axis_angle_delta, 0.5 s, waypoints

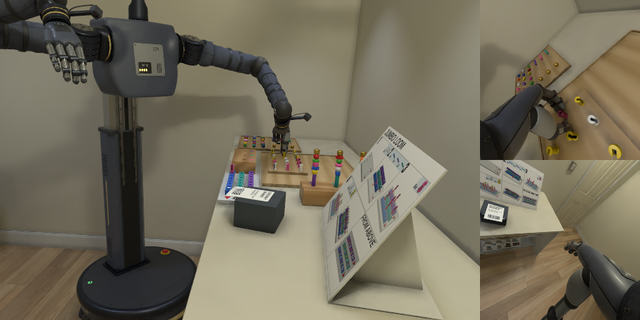R 415 -400 351, 0 0 -100, 98 -18 0, 96, tips 15 -30 113, 21 123 113, 4 124 114, -13 124 110, -29 118 91. L 385 504 39, 0 0 -100, 58 -81 0, 23, tips 15 -28 124, 24 -66 125, 7 -65 125, -10 -40 66, -22 -39 59. Base. Camera 1311 -761 410, -66 70 -26, 72 69 4

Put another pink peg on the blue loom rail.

right position: 0.0 0.0 0.0; thumb: 0.0 0.0 0.0; index: 0.0 0.0 0.0; middle: 0.0 -0.1 0.0; ring: 0.0 0.0 0.0; little: 0.0 0.1 -0.1
left position: 0.0 0.0 0.0; gripper: 0.7; thumb: 0.0 -0.8 0.0; index: 0.0 0.8 0.0; middle: 0.0 0.8 0.0; ring: 0.0 0.0 0.0; little: 0.0 0.0 0.0
base: 0.0 0.0 0.0
